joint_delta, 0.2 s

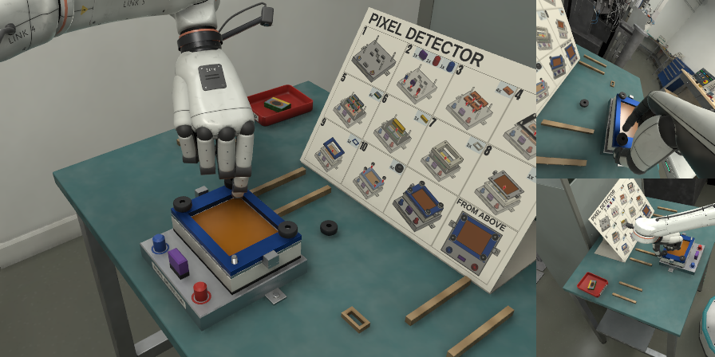R joints -11 23 79 -74 131 87, 577 -11 94, 0 1 -100, -57 -82 -1, 22, tips 21 36 177, 21 97 179, 10 62 96, -14 60 86, -31 57 78. Torso joints 355. Base. Camera 68 -517 611, 61 52 -59, 64 -77 -2

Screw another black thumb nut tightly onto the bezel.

R499498502499495495499t500500500i500500500m500498505r500501503l501499504 B500500500
